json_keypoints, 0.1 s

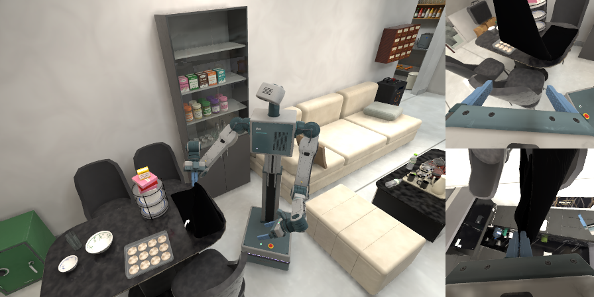R 647 -347 1355, 75 23 -61, -51 80 -31, 3. L 665 27 1099, 0 -83 -56, -94 19 -29, 110. Camera 1448 114 2162, -79 -28 -55, -28 96 -8
{"right": {"points": [556.9, -375.4, 1429.1, 653.0, -356.4, 1358.9, 641.6, -338.2, 1351.8]}, "left": {"points": [664.8, 126.2, 1166.7, 604.3, 39.5, 1080.5, 726.4, 14.7, 1117.8]}}

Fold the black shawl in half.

{"right": {"points": [532.9, -384.8, 1452.4, 630.4, -366.5, 1384.0, 620.2, -350.2, 1377.0]}, "left": {"points": [664.0, 126.1, 1167.2, 603.7, 39.3, 1080.9, 725.7, 14.6, 1118.3]}}
